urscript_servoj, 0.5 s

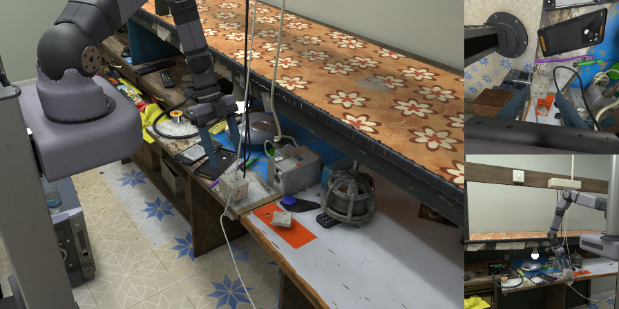R joints -27 60 99 140 -38 -30, 438 74 108, 3 -42 -91, 100 5 1, 74. Torso joints 971. Camera -134 -799 787, 47 70 -54, 83 -56 0
servoj([-0.4753, 1.0430, 1.7334, 2.4521, -0.6644, -0.5318])
rq_move(107)
set_torso([0.971])

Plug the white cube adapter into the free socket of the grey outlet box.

servoj([-0.3937, 1.2053, 1.6836, 2.3152, -0.5719, -0.4390])
